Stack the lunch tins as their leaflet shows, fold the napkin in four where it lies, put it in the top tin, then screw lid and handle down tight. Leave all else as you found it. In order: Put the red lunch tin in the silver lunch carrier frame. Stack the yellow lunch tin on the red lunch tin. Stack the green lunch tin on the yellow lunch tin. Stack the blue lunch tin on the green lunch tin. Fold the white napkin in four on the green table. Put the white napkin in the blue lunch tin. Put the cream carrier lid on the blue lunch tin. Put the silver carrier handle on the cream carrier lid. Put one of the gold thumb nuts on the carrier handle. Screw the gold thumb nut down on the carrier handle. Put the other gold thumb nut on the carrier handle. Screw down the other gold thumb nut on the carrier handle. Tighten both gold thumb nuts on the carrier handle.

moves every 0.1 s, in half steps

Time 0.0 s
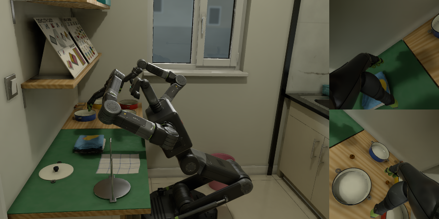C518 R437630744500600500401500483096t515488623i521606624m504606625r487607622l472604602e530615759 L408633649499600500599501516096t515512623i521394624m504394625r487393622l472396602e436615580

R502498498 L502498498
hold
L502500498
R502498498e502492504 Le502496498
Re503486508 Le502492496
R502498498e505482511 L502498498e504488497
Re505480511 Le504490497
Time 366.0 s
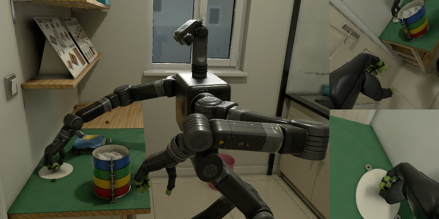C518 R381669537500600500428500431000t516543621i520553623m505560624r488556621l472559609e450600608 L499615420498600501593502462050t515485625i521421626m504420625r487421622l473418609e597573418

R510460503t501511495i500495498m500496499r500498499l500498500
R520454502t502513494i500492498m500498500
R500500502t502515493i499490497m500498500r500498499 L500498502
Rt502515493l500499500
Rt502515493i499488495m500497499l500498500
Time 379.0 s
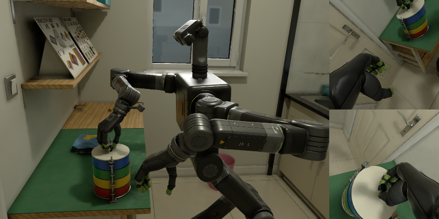C518 R450627507500600500427500431014t515532624i521561625m503560625r487556621l472558610e446576601 L500615420498600501593502462050t515485625i521421626m504420625r487421622l473418609e597574418

R498498502500500500500
hold
R498500502
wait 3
Rt503527489i498482493m501489495
Rt501513496i499492497m501495498
Rt500499500i501500500m500501500
R498502504i501501500r500501500l500501500
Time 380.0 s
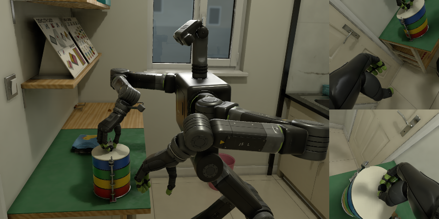C518 R450626507499600500428499431016t515530624i521562625m503560625r487556621l472558610e446576601 L499615420498600501593502462050t515485625i521421626m504420625r487421622l473418609e597574418

Rt500499500i500502500m500502500r500502500l500502500
R500500502t500499500i500502500m500502500r500503500l500503500
R498492502t500497500i500503500m500504500r500505500l500505500
R498484500t500491500i500509500m500510500r500513500l500514500
R498472500500502500500t500488500i499513500m501514500r500518500l500514500
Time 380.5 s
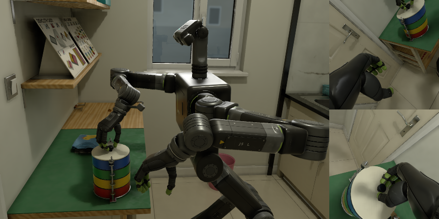C518 R450626507500600500427499431023t515527624i522566625m503564625r487560621l472562610e446575601 L499615420498600501593502462050t515485625i521421626m504420625r487421622l473418609e597574418

R502464502500504500500i499509500l500511500
R499452506500508500500l500508499
R497446512500512500500
R496448514500516500500r500501500
R498458514500518498500
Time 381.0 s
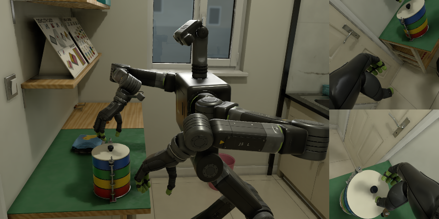C518 R450614508499600500422499438046t515516624i521577626m504577625r487577621l472579609e446569600 L499615420498600501593502462050t515485625i521421626m504420625r487421622l473418609e597574418

R499476508
R498490504500504500500
R498498502
hold
hold
B500498500
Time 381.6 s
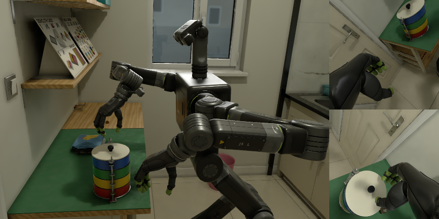C518 R450611509500600500419500442046t515516624i521577626m504577625r487577621l472579609e447567600 L499615420498600501593502462050t515485625i521421626m504420625r487421622l473418609e597574418

B500494500
B499487500
B499480500
B499473500
B498466500
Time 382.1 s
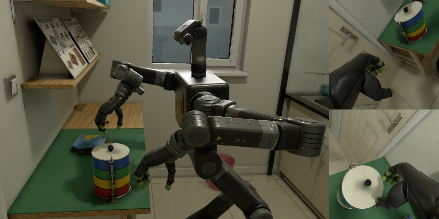C518 R450611517500600500419500442046t515516624i521577626m504577625r487577621l472579609e446567609 L499615427498600501593502462050t515485625i521421626m504420625r487421622l473418609e596574426

B498460500
B497454500
B497449500
B497444500
B497440501
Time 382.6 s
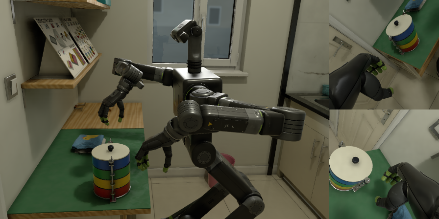C518 R448611542500600500419500442046t515516624i521577626m504577625r487577621l472579609e444567633 L497615453498600501593502462050t515485625i521421626m504420625r487421622l473418609e594574451

B497435501
B497432500
B496430500
B496428500
B496427500
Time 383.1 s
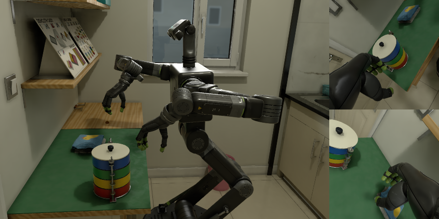C518 R444611578500600500419500441046t515516624i521577626m504577625r487577621l472579609e441567669 L494615489498600501593502462050t515485625i521421626m504420625r487421622l473418609e591574487

B496426500
B496426500
B496426500
B496428501
B497431501
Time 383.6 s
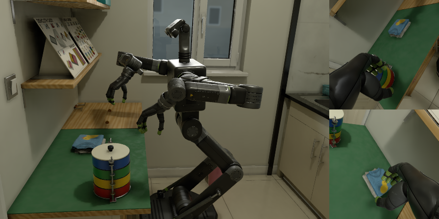C518 R441611617500600500419499441046t515516624i521577626m504577625r487577621l472579609e438567708 L491615528498600500593502463050t515485625i521421626m504420625r487421622l473418609e588574526

B497432500
B497435500
B496440500
B497444500
B497450500
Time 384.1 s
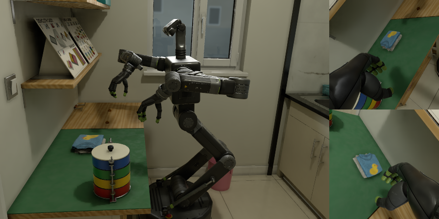C518 R438611651500600499419499441046t515516624i521577626m504577625r487577621l472579609e435567741 L488615561498600500593502463050t515485625i521421626m504420625r487421622l473418609e585574559

B498454500
B498461500
B498467500
B498473500
B499480500
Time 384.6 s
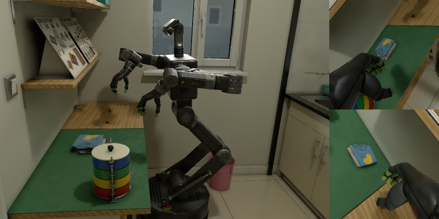C518 R437611671500600499419499441046t515516624i521577626m504577625r487577621l472579609e433567761 L486615581498600500593502463050t515485625i521421626m504420625r487421622l473418609e584574580

B500487500
hold
hold
hold
hold
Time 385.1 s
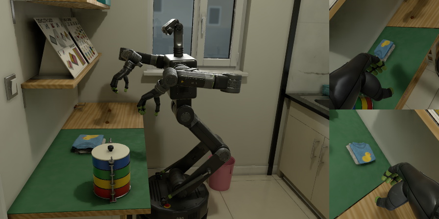C518 R436611673500600500419500441046t515516624i521577626m504577625r487577621l472579609e432567764 L486615584498600501593502463050t515485625i521421626m504420625r487421622l473418609e583574583

hold
hold
hold
hold
hold
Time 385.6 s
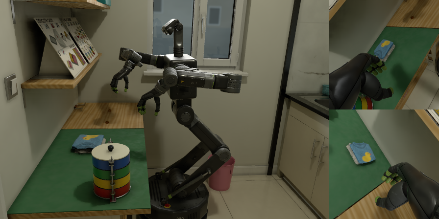C518 R436611674500600500419500441046t515516624i521577626m504577625r487577621l472579609e433567764 L486615584498600501593502463050t515485625i521421626m504420625r487421622l473418609e583574583

R498502502 L498500502
R498510502e495526495 L498508502e500496502
R498522504e491552493 L498520504e499498506
R498534502e487570490 L498532504e499508510
R496544502500500498500e485576488 L498542502500500498500e497516510
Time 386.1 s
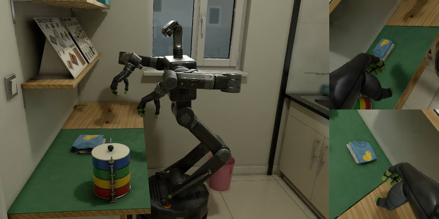C518 R436614674500600500419500441046t515516624i521577626m504577625r487577621l472579609e431575764 L486618584499600501593502463050t515485625i521421626m504420625r487421622l473418609e583574584

R498552502e483582488 L498550500e495524509
R498552502e483576488 L496548502e495530509
R498550502e483572488 L498548502e497536512
R498546502e484568486 L498544502e497536512
R498540502e484564486 L500540502e497538512
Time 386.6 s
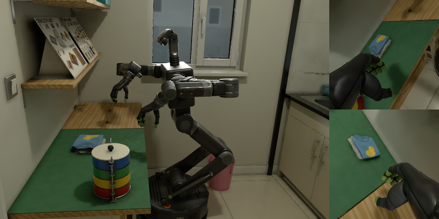C518 R436629674501600500419500441046t515516624i521577626m504577625r487577621l472579609e427595761 L485632584499600501593501463050t515485625i521421626m504420625r487421622l473418609e582581586

R500538502e484558486 L498536502e497536512
R500540502e484558486 L498538502e495536511
R500540502e482560484 L500540502e494538513
R498540500e482562484 L500540502e494542515
R500542502e482562482 L500540502e494544515
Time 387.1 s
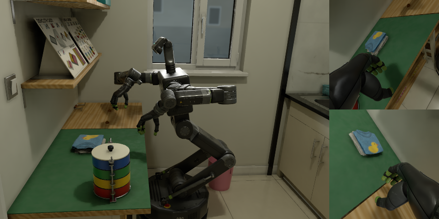C518 R436639673501600500419500441046t515516624i521577626m504577625r487577621l472579609e423611758 L485643584499600501593501463050t515485625i521421626m504420625r487421622l473418609e581591590

R500542502e482560482 L500540502e494544515
R500540502e480558481 L500538502e494544515
R500540502e480562479 L500540500e492546517
R500538502e479562477 L500538502e492548517
R500538500e479562473 L500538502e494552519
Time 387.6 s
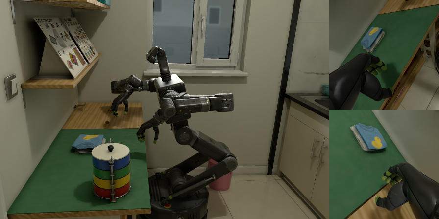C518 R436650674501600500419500441046t515516624i521577626m504577625r487577621l472579609e418627753 L485654584499600501593501463050t515485625i521421626m504420625r487421622l473418609e580603595

R502534500e479562471 L502534502e493554521
R504528502e478558467 L502528502e493556523
R504514502500500502500e484542470 L504516502500500502500e496546520
R502502502
hold
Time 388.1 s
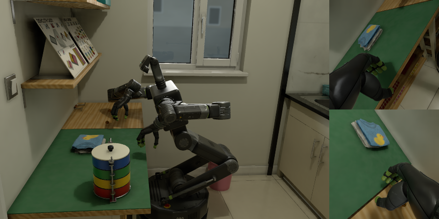C518 R436656673500600499419499441046t515516624i521577626m504577625r487577621l472579609e413639747 L485660584498600501593502463050t515485625i521421626m504420625r487421622l473418609e579614600

hold
hold
hold
hold
R489498507500502500500t500505500i500495500m500495500r500495500l500495500e497492512
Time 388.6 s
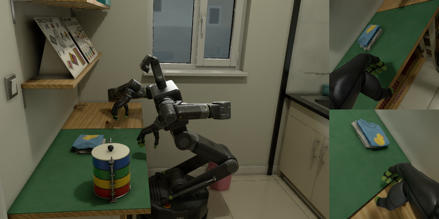C518 R436656674500600500419500441046t515516624i521577626m504577625r487577621l472579609e413639747 L486660584498600501593502463050t515485625i521421626m504420625r487421622l473418609e579614599

R476496513500504500500e496474532
R453494521500508500500t500503500i500498500m500499500e497458558
R432492528500510500500t501514498i500493499m500497499e501448577
R415492534500512500500t500502500i500498500m500499500e504458581
R409494539498514500500t501511498i500493499m500495499
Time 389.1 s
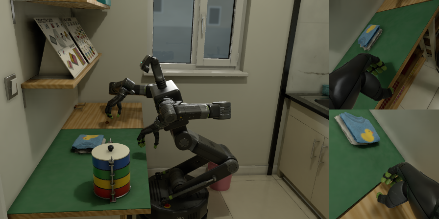C518 R423655679500600500415500447028t516527623i521569625m504572625r487572621l472574609e413629762 L486660584499600501593502463050t515485625i521421626m504420625r487421622l473418609e579614599

R406494545498516500500t499494501i500503500m500500501
R409498549500516500500
R414496558500516502500t499493501e515502560
R420498565500516502500
R425496572500514502500
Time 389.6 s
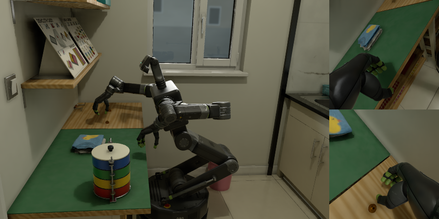C518 R399654692500600500408500460035t515522624i521572625m504572626r487572621l472574609e417630778 L486660584498600501593502463050t515485625i521421626m504420625r487421622l473418609e579615600

R430496578500514500500
R437496585500516500500
R443500590500516500500
R444504596500514502500e536504565
R446506598500514502500
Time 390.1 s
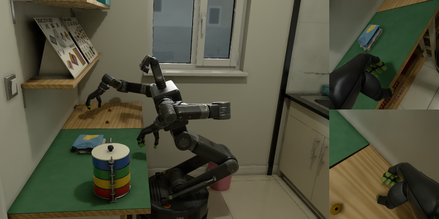C518 R383654714500600500404500472035t515522624i521572625m504572626r487572621l472574609e424632794 L486660584498600501593502463050t515485625i521421626m504420625r487421622l473418609e579615600

R446504596500514502500
R446502596500516500500
R450500597500516500500
R454502595500514500500
R461504592500512500500
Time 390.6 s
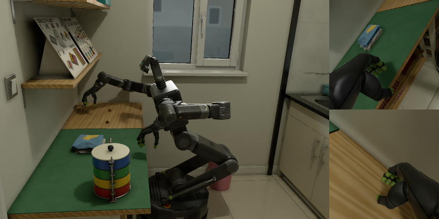C518 R369655739500600500401500485035t515522624i521572625m504572626r487572621l472574609e433634806 L486660584499600501593502463050t515485625i521421626m504420625r487421622l473418609e579615600

R470506581500510500500
R479504560502508502500
R487502537502506502500
R494500517
hold
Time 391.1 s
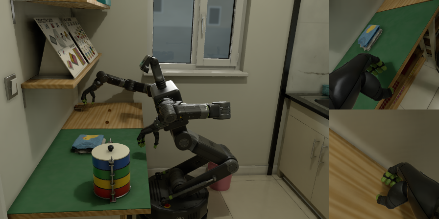C518 R364657752500600500400500491035t515522624i521572625m504572626r487572621l472574609e438635810 L486660584499600501593502463050t515485625i521421626m504420625r487421622l473418609e579614600

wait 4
R502496498
hold
hold
R502498500
hold
hold
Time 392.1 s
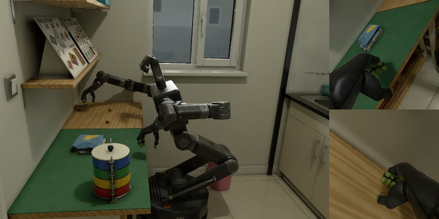C518 R364656752499600500400499491035t515522624i521572625m504572626r487572621l472574609e438635810 L486660584499600501593502463050t515485625i521421626m504420625r487421622l473418609e579614600

R497500508
R490502515
R483506524
R476508531498502500500
R469510539
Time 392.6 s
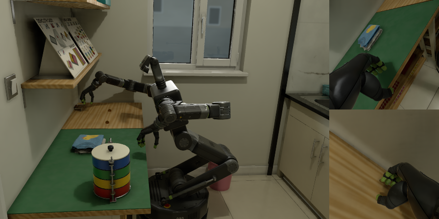C518 R360658758500600499400500492035t515522624i521572625m504572626r487572621l472574609e438635811 L486660584499600501593502463050t515485625i521421626m504420625r487421622l473418609e579614600

R465510542
R467510538
R472510535500502500500
R479506526
R488504519
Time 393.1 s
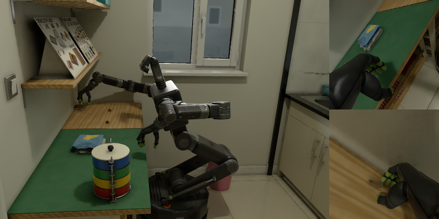C518 R353661766500600499400500493035t515522624i521572625m504572626r487572621l472574609e438636811 L486660585499600501593502463050t515485625i521421626m504420625r487421622l473418609e579614600

R495500509
hold
hold
hold
R498500496t500501500i500499500m500499499r500496500l500497500
R495504491t501509499i500496500m500497499
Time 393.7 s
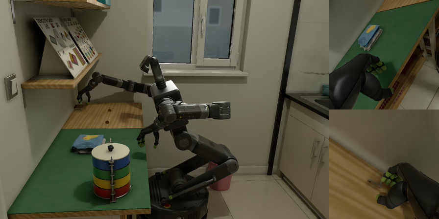C518 R351661766500600499400500493034t515522624i521571625m504571625r487570621l472573609e438636810 L486660585499600501593502463050t515485625i521421626m504420625r487421622l473418609e579614600

R490508487502498500500t500502500i500499500m500497500r500499500
R488512482t501506499i500498500m500498500r500499500
R487516478502498500500t501516496i500491498m500495499
R487520476500498502500t500502500i500499500m500499500
R488524480500496502500t499494502
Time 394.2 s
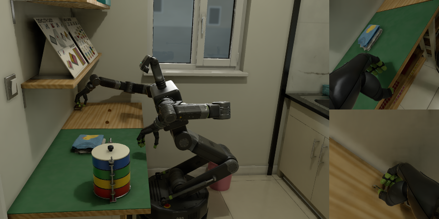C518 R348666761499600500400499491018t516533623i521566625m504567625r487569621l472572609e435638807 L485660584499600501593502463050t515485625i521421626m504420625r487421622l473418609e579614600

R490528485t499490502i500504501
R495528493e498504496
R498526498t500498500m500501500
R502518500
R502514500
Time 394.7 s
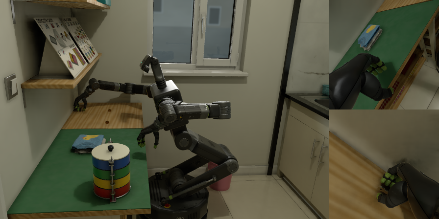C518 R346673760499600500401499490028t515525624i521568625m504568625r487568621l472572609e434640806 L486660584499600501593502463050t515485625i521421626m504420625r487421622l473418609e579614599

hold
R502500502
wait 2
R504498502t500505500i500496500m500495500r500496500l500495500
R506498503
Rt500505500i500496500m500495500r500495500l501495500
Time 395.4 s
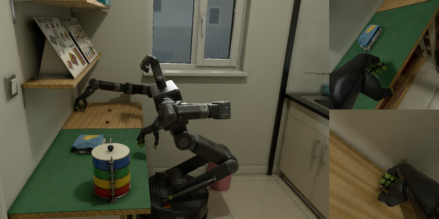C518 R347673760499600500401499490021t515529624i521565625m504564625r488565621l472567609e435640806 L486660584499600501593502463050t515485625i521421626m504420625r487421622l473418609e579614599

R504498500t500504500i500496500m500495500r500496500l501495500
R502498500t500504500i500496500m500495500r500495500l500495500
Rt500505500i500496500m500495500r500495500l500496500
Rt500505500i500496500m500495500r500495500l500496500
Rt500505500i500496500m500495500r500495500l500496500
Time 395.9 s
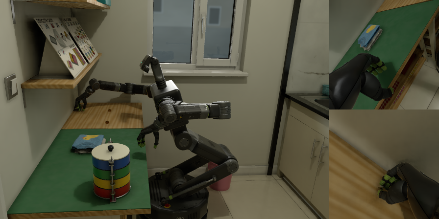C518 R347673760499600500401499490010t515534625i521560625m504557625r488558622l472561609e435640806 L486660584499600501593502463050t515485625i521421626m504420625r487421622l473418609e579614599

Rt500505500i500495500m500495500r500495500l500496500
Rt500506500i500495500m500495500r500495500l500495500
Rt500506500i500495500r500495500l500495500
Rt500503499i500496500m500499499l500496500
Rt502515494i500495497m500496497l500495500
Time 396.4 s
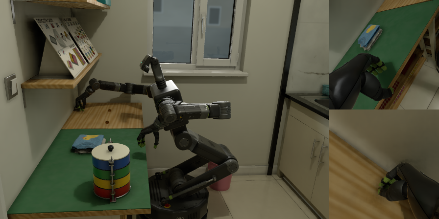C518 R347672760499600500401499490001t515537625i521553626m504553626r487552622l472553609e435640806 L486660584499600501593502463050t515485625i521421626m504420625r487421622l473418609e579614599

Rt503527487i499489494m501492496r501496498
Rt505535481i499484491m501490494r501494497
Rt504532483
Rt503529485i500481491m500489494r501496498
R502492500t500524488i503482492m500490495r500499500
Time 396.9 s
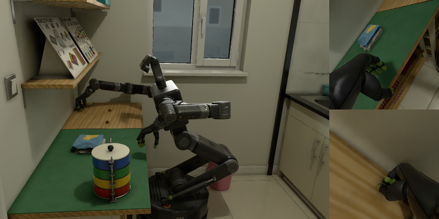C518 R347673760499600500401499490000t521546622i518553624m504550624r488547620l472550609e435640806 L486660584499600501593502463050t515485625i521421626m504420625r487421622l473418609e579614599

R504484500t494516493i502489496m500494498r500502501
R508470497t489516492m501497499
R515460492500500502500t488516492r499500500
R528454481500500504500t488516492r500498499
R542456467499498506500
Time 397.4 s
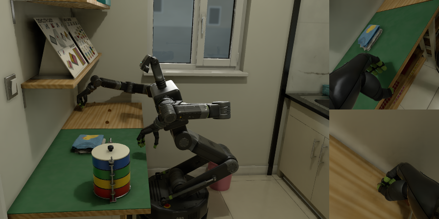C518 R351665757497600500401497490000t523545622i520552624m504550624r488550621l472550609e435638807 L485660585499600501593502463050t515485625i521421626m504420625r487421622l473418609e579614599

R551462458499498508500t487518491i500489495m501494496r500497499
R554470456499498510500t487521489i500487494r500497498
R556476456499498510500t487524487i499486493m500493496r501496498
R556480452499496510500t487525486i499486493
R556480450499496510500t486525486i499485493e503494504
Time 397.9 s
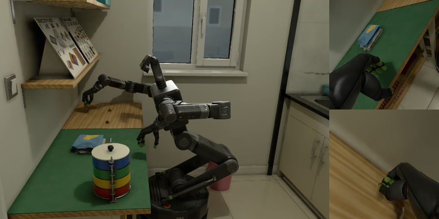C518 R365658745488599499401488487000t521546622i519552624m503550625r489546619l472550609e438638810 L486660584499600501593502463050t515485625i521421626m504420625r487421622l473418609e579614599

R556480450499498510500t488523487i501484493m501492495r499500500
R556480450499498512500i501482491m502489494
R557482446499496512500t489522488i503481491
R554486450499496512500i501483492m501488493
R548488455499498510500t488523487i499484492r501498499
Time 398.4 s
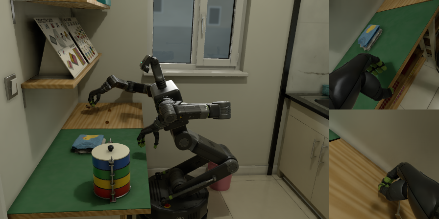C518 R378654732478597497404477486000t519546623i519552624m506553626r488547620l472550609e437637809 L486660584499600501593502463050t515485625i521421626m504420625r487421622l473418609e579614599

R537492464497498508500
R523492475499498506500i499485493r501499500
R512494487i494488495
Rt506517492i499498500m499481490
Rt508515493i500499500m499480489
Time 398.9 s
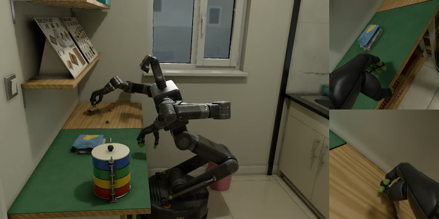C518 R382653727475597496405474485000t505550620i520539619m507558628r489546620l472550609e434637806 L486660584499600501593502463050t515485625i521421626m504420625r487421622l473418609e579614599

Rt509515493
Rt508516493m498479488
hold
Rt509516493
hold
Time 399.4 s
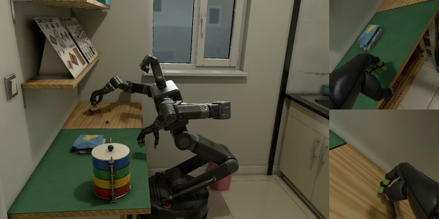C518 R382653727475597496405474485000t507550620i520538619m506558628r489546620l472550609e434637806 L486660584499600501593502463050t515485625i521421626m504420625r487421622l473418609e579614599

R500498502t510516493m499478487l500499500
hold
Rt511516492m500476485
hold
R502498502500500502500
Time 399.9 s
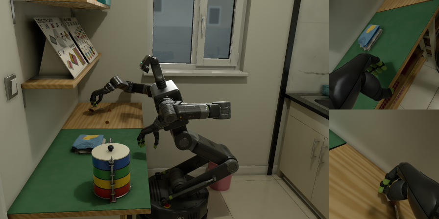C518 R382653728475597496405474485000t508550620i520538619m503557628r489544619l472549609e435637807 L486660584499600501593502463050t515485625i521421626m504420625r487421622l473418609e579614599

R502500500t512517492r499502501
R502504500500500500500e500496502
R500508498500502498500t510515493
R499516494499502494500
R499524488499502492500t509514494m503475484
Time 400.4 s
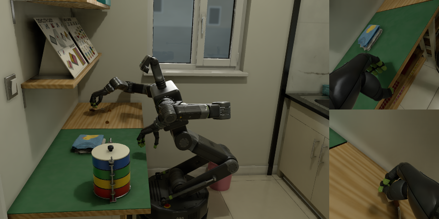C518 R382656727477597496404477486000t511551620i520539619m503557628r489543618l472549609e434637806 L486660584498600501593502463050t515485625i521421626m504420625r487421622l473418609e579615600

R499532488501504492500t508522487m503477487r499506504
R497534488501504492500m503478487r499507504
R497536488501506488500m503478487
R497536490502506486500t508517490
R497534492501506488500t507516491m504478487
